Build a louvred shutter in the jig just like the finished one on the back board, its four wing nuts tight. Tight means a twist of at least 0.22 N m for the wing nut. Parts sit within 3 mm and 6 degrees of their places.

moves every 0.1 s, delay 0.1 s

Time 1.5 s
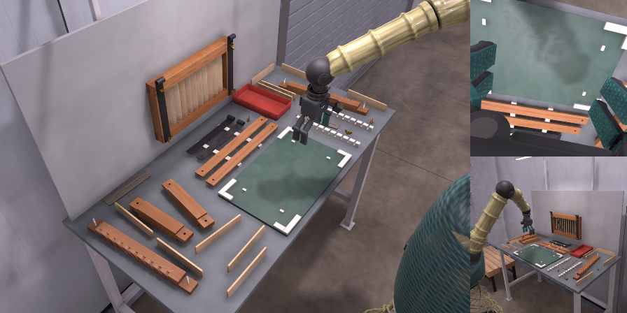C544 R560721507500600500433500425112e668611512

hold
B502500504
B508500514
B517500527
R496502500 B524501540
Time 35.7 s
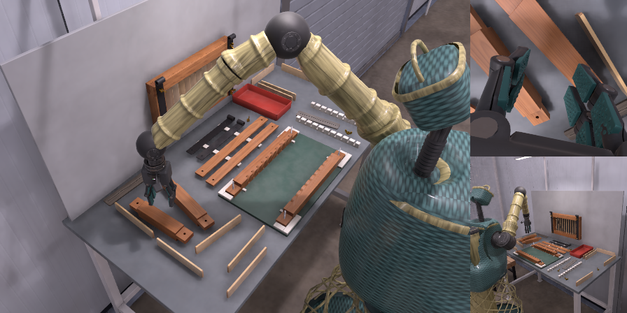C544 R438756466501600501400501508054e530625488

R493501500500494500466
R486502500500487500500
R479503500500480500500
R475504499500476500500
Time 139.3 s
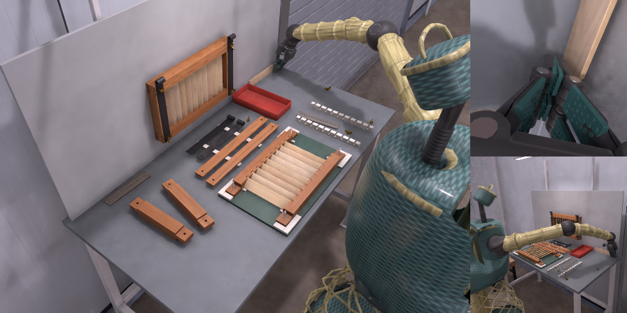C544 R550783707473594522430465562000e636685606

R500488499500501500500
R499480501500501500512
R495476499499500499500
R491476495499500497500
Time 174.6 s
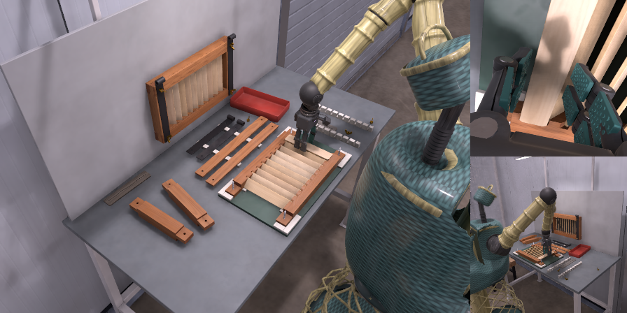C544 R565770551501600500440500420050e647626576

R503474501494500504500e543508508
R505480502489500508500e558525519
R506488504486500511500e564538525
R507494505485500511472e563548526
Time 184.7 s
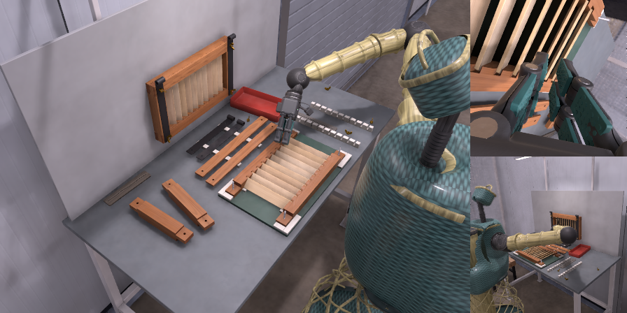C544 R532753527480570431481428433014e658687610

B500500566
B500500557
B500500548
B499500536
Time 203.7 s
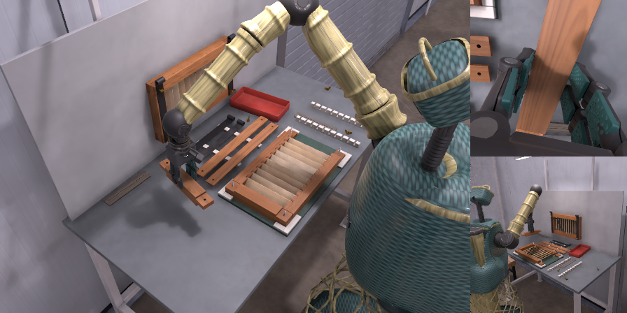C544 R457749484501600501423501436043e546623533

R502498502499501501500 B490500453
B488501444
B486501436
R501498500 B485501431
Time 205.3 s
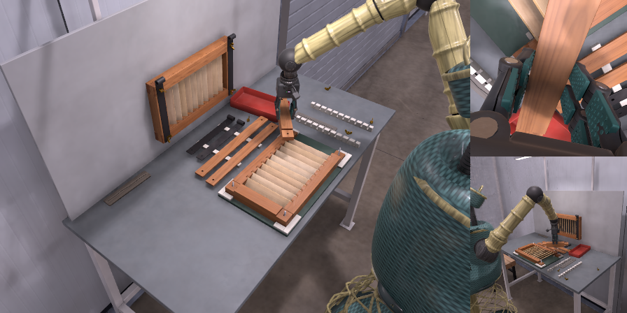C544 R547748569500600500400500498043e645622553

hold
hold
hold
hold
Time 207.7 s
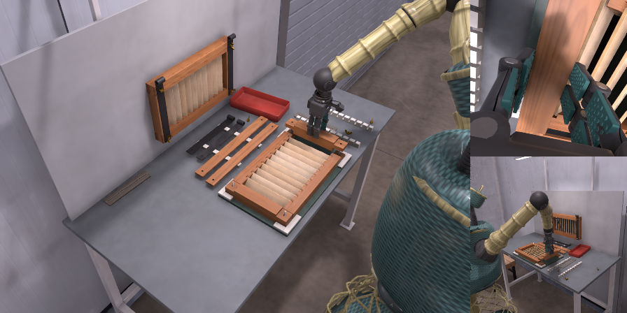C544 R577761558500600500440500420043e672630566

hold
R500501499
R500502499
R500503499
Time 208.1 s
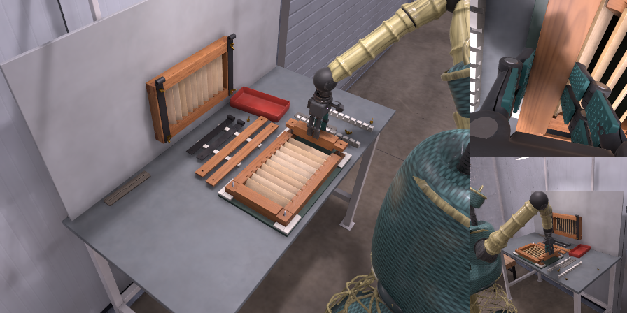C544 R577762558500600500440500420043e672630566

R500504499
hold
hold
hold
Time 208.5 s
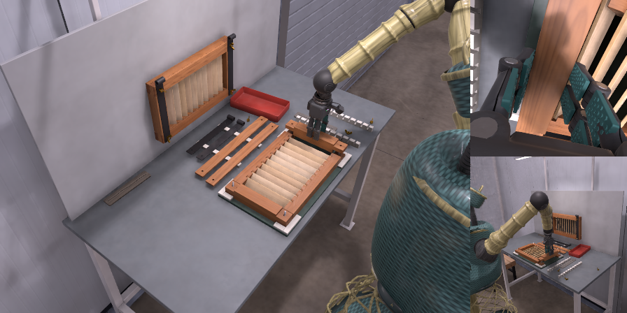C544 R577763558500600500440500420043e671630566

R500502500501500501500
R500506501502500502500
R500507501501500502500
R500505500
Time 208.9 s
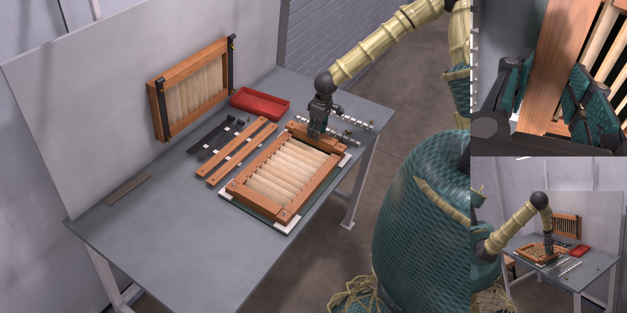C544 R577765558498600501440500420043e670630566

R501504500501500501500
R501503499e500502501
R501501499e501503502
R502500499e501501501
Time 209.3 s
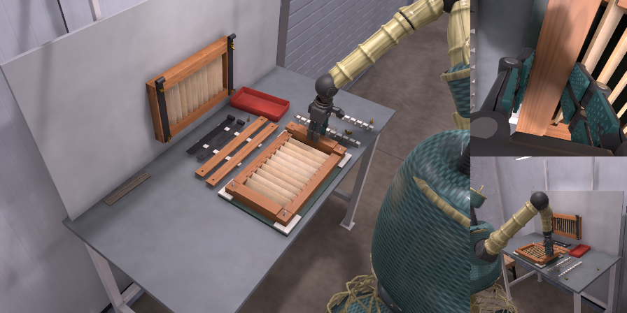C544 R578767558497600502440500420043e670631567

R501499499499500499500e500501501
R501500499
R500501499499500498500
R500502500498500498500
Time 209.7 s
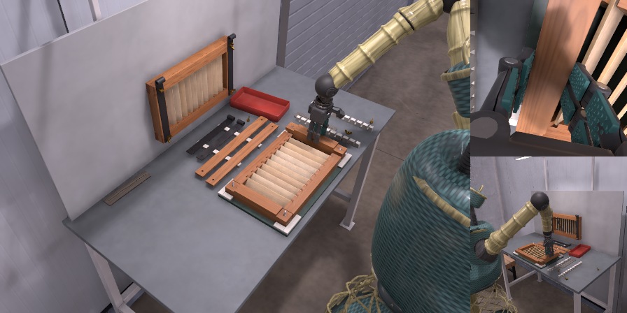C544 R578767558499600501440500420043e670631567

R499504500
R499507499
R499508499
R499506499
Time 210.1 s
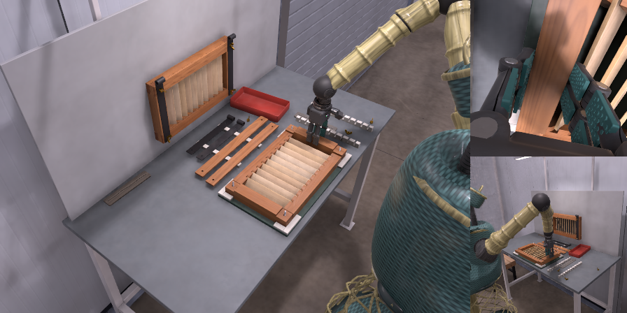C544 R578771558500600500440499420043e667633568

R499503500
hold
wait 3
R500500499500500500510
R500500499500500500507
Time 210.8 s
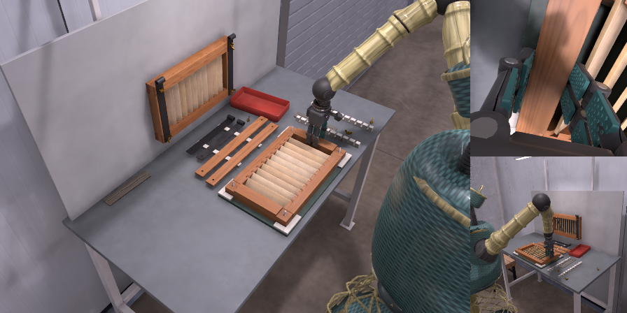C544 R577771558500600500440500420043e666633568

hold
R500500500
hold
hold
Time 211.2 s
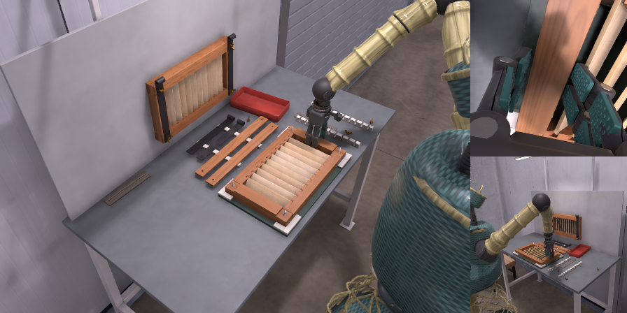C544 R578772558500600500440500420050e666633568

hold
R499489500
R498478499500499500496e512494496
R490472498500493500500e509496498
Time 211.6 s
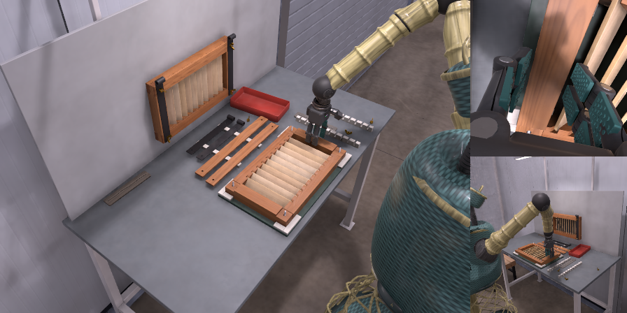C544 R577767558500600500440500420050e669631567

R479473497500486500500e499500500
R465481496500479499500e484506503
R456490494500473499500e471513506
R452494494500471500500e466516507
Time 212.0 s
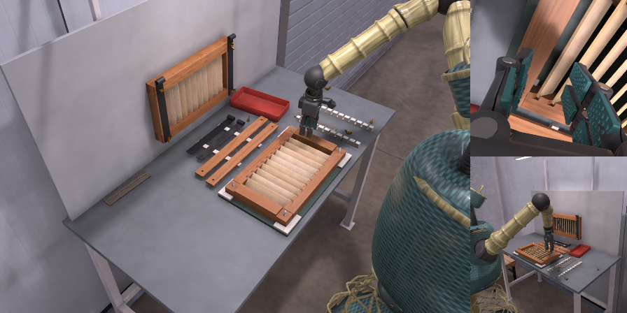C544 R563758556501600500468500405046e663634568

R452495494500470501500e466517507
R453495493500470501500e465518506
R452495493500470500500e465518504
R451495493501469500500e464519502
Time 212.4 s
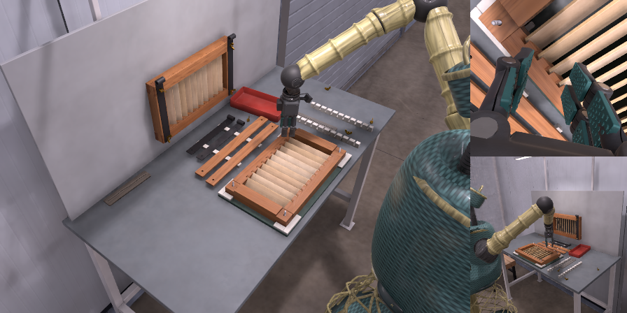C544 R542755553501600499513499401046e647642571

R452495494501470501500
R453495494500470501500
R453495493500470501500
R456495494500472501500e467520497
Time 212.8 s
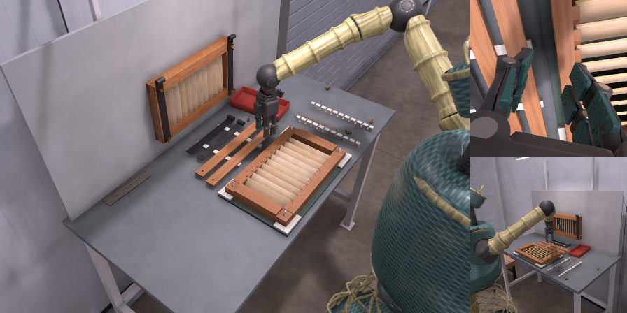C544 R521753550501600500557499418046e630650570

R461496495500475501500e471519497
R470497496500481501500e477514497
R479498497501487501500e484509497
R490498498501493501500
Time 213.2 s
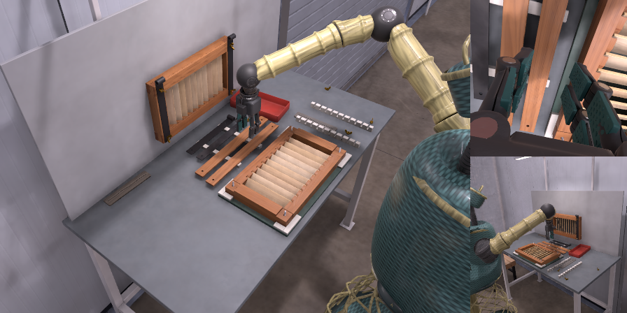C544 R507752548501600500579500439046e620656568

hold
hold
R500500500
hold
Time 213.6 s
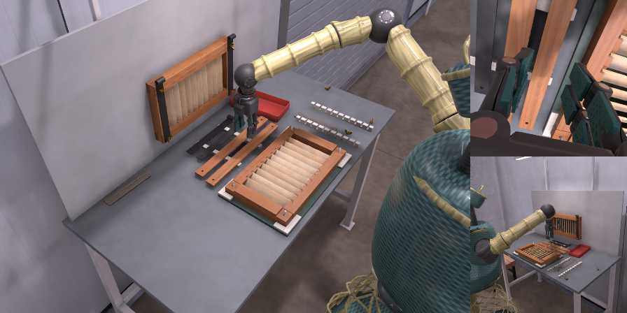C544 R506752548500600500580500440046e619657568

hold
R501501500
hold
hold
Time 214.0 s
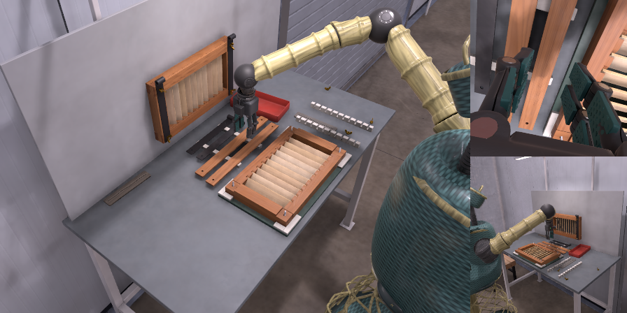C544 R506752548500600500580500440046e619657568

hold
R500510500
R500522500
R499534500
R499540500e491520505
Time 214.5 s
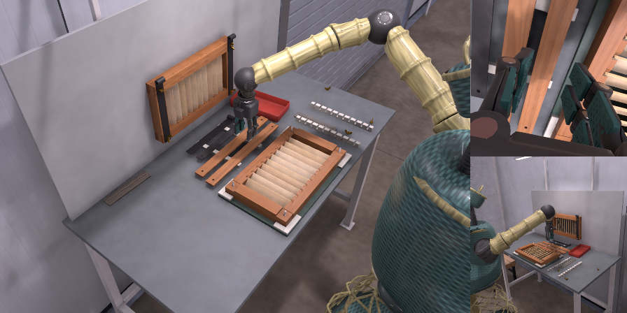C544 R506759548500600500580500440046e617660569

R500541500e491523506
R500537500500500500500
R500528499
R500519499500500500500
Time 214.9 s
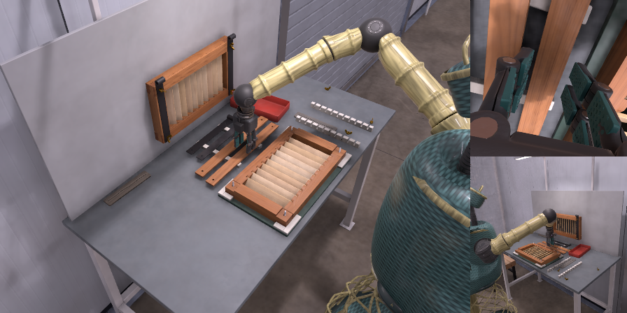C544 R506776548500600500580500440046e613668570

R500509500
hold
hold
R500499500500500500460
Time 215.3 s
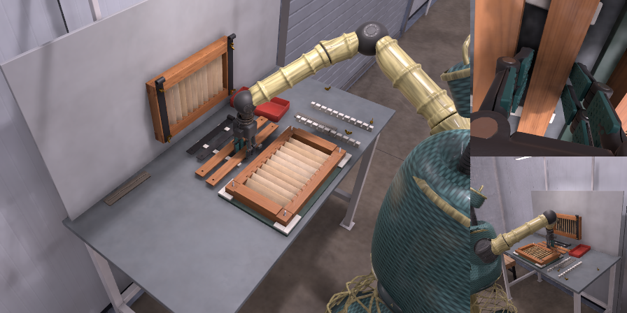C544 R506779548500600500580500440046e613669570

R500500500500500500460
R500500500500500500460
hold
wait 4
R500489499
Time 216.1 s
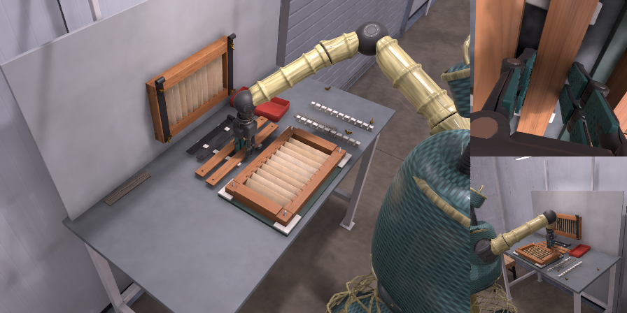C544 R506779548500600500580500440040e613669570

R501477499e507490500
R503465498e511485500
R508461494e514479498
R518467485e519476499
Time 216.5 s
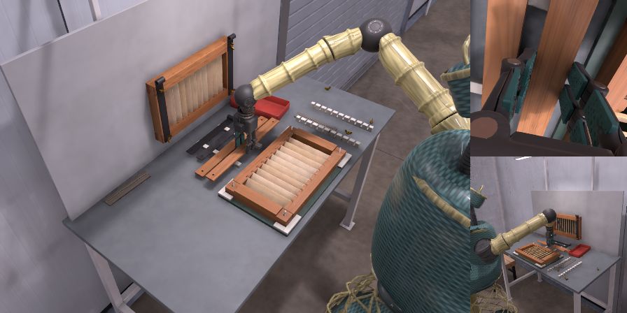C544 R507768548500600500580500440040e617662570

R530478477e523477501
R537489473e525479502
R540497471e523482501
R540500470e522485501
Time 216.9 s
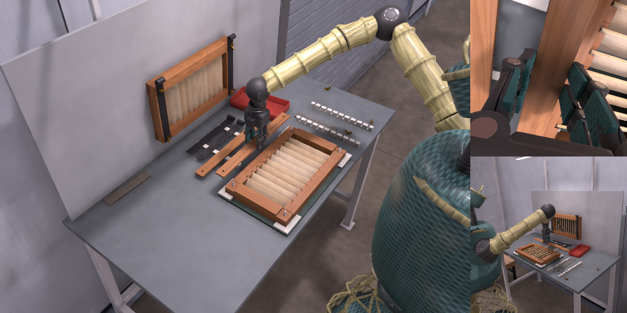C544 R521760538500600500580501440040e628652570

R540500469e521486501
R539500470e519486500
R539500470e518486499
R540500470e518486498
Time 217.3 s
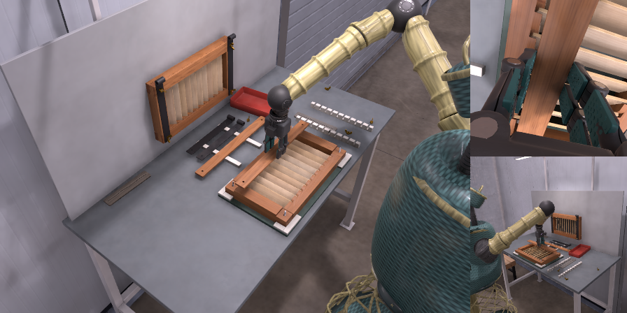C544 R539760525500600500580500440040e637646570

R540500470e517486497
R540500469e515487497
R539500470e514488496
R536503473e511490496
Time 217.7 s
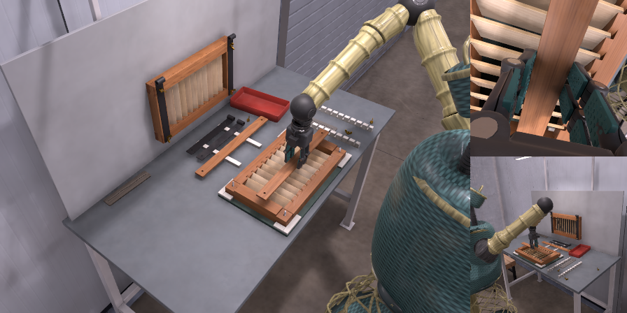C544 R557760512500600500580500440040e644639568

R532506476e507492496
R522509483e500497498
R512511490e495501500
R504508496e496502500
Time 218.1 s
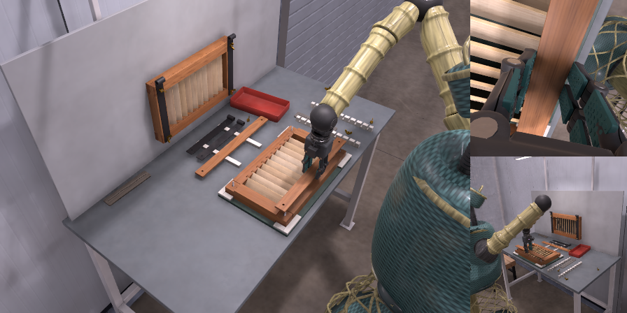C544 R569763503500600500580500440040e645637567

R501503499e499501500
hold
hold
R500502499
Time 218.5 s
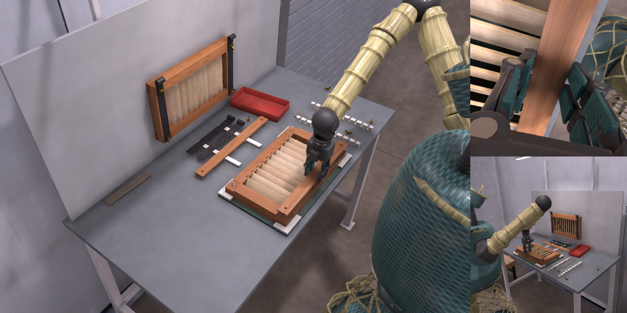C544 R569764502501600500580500440040e644638567

R500504499
R500504500
R500504500
R500504500
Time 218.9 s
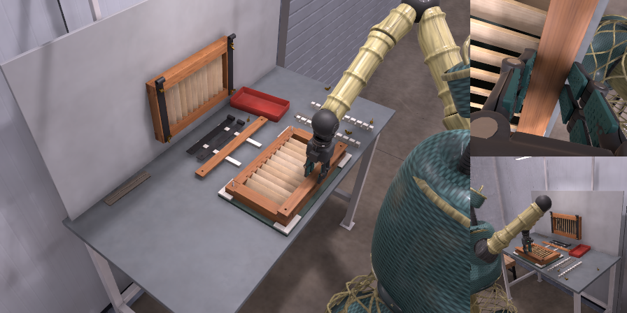C544 R569766502501600500580499440040e643638567

R500504500
hold
hold
hold
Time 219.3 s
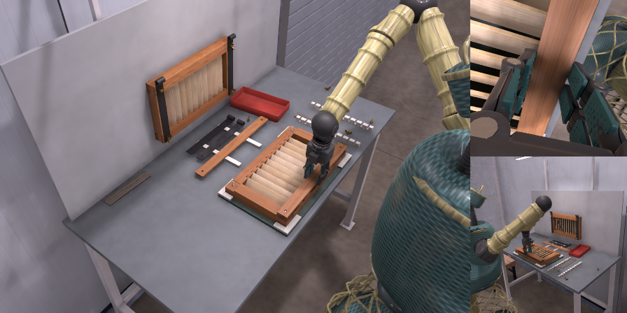C544 R569767502501600500580499440040e642638567

R500502499
R501505498
R501506499
R500506499
R500506500
